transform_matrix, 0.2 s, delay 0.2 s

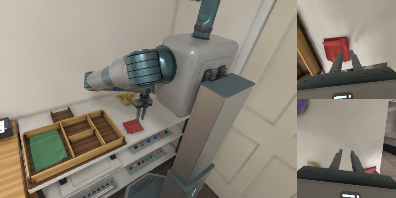R 571 -301 108, -22 13 -97, -91 33 25, 34. L 388 -32 57, 1 7 -100, -13 -99 -7, 30. Base. Camera -319 550 855, 62 -56 -56, -60 -79 12
right matrix: -0.348 -0.911 -0.223 0.571 -0.937 0.326 0.129 -0.301 -0.045 0.254 -0.966 0.108; gripper: 0.034
left matrix: 0.992 -0.128 0.006 0.388 -0.128 -0.989 0.072 -0.032 -0.003 -0.073 -0.997 0.057; gripper: 0.030
base: 0.000 0.000 0.000

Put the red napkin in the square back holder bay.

right matrix: -0.348 -0.911 -0.223 0.571 -0.937 0.326 0.130 -0.301 -0.045 0.254 -0.966 0.108
left matrix: 0.992 -0.128 0.009 0.390 -0.128 -0.990 0.052 -0.025 0.002 -0.052 -0.999 0.043; gripper: 0.052
